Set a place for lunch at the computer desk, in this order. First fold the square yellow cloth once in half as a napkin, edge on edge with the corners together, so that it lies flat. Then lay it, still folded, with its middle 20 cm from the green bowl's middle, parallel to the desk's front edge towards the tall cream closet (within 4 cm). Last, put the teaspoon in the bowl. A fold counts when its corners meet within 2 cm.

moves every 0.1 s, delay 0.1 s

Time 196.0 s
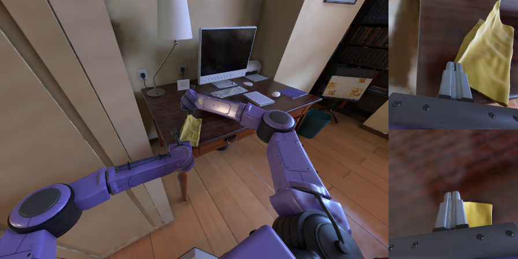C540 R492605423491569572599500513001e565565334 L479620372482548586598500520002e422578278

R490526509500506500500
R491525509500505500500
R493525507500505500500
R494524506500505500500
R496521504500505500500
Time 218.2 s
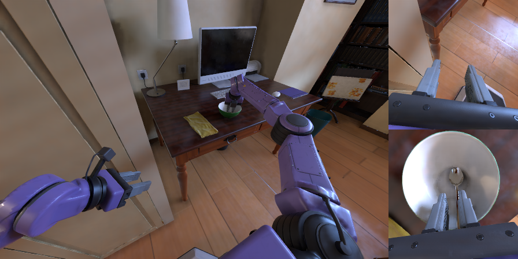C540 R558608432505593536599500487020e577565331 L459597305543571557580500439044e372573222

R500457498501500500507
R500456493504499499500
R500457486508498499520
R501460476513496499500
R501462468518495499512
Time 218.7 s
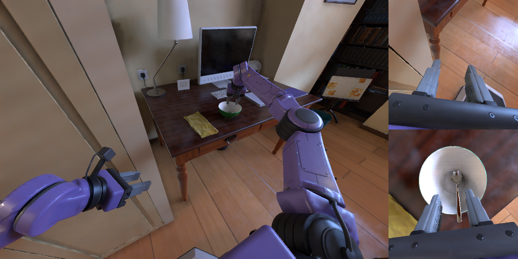C540 R558594429505591540599500488042e579560329 L460597305543571557580500439044e372573222

R501464462521494499500
R499467461521494499506
R499472467518494499500
R499478474514496499500
R499486484509497499500
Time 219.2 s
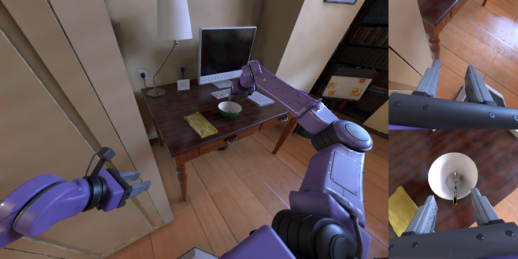C540 R558581416503578563600500495060e601562317 L459596306543570557580500439044e372573223

hold
hold
hold
hold
hold
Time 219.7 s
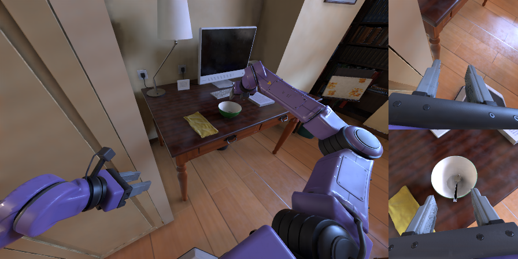C540 R558578413502574567600500497060e605564313 L459597306543571557580500439044e372573223

hold
hold
hold
hold
hold
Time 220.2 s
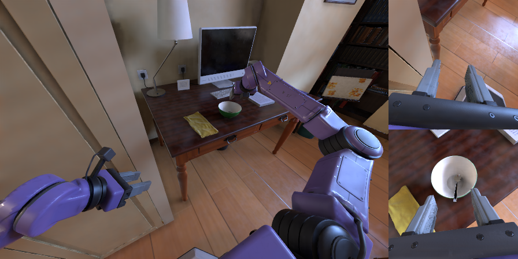C540 R558578413502574567600500497060e605564313 L459596306543571557580500439044e372573223

done
